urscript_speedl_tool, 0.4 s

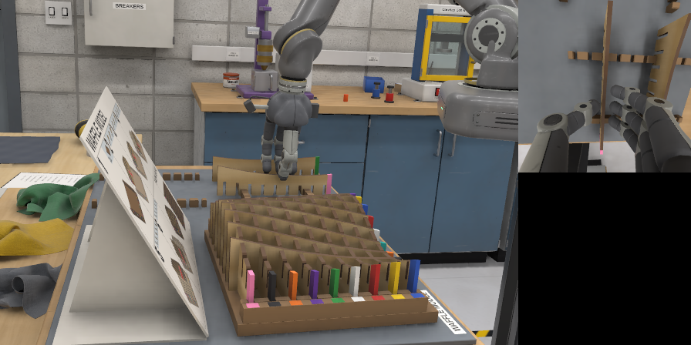R 69 352 1328, -6 100 7, -16 -7 98, 16, tips 0 -20 176, 30 18 178, 0 19 178, -30 19 178. Base. Camera 428, 1 27 96, 100 -5 0

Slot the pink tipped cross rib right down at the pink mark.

speedl(in_tool([-0.002, -0.002, 0.036, 0.00, 0.00, 0.00]), a=5)
rq_move(228)
set_thumb([0.000, 0.000, 0.000])
set_index([0.000, 0.000, 0.000])
set_middle([0.000, 0.000, 0.000])
set_ring([0.000, 0.000, 0.000])
set_base([0.000, 0.000, 0.000])
